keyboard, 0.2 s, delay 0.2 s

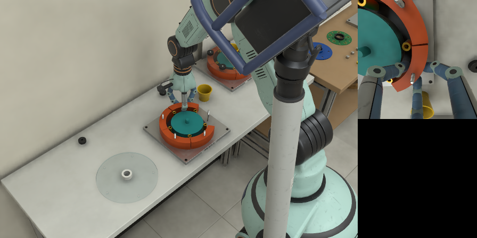R 21 1052 1085, 2 100 -5, -12 6 99, 24, tips 0 -24 146, 16 9 145, -16 9 145. Base. Camera 1932, 0 72 69, 100 -1 0

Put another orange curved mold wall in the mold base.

> r3 s1 z4 thumb 0 -9 2 index 3 5 1 middle -3 5 1
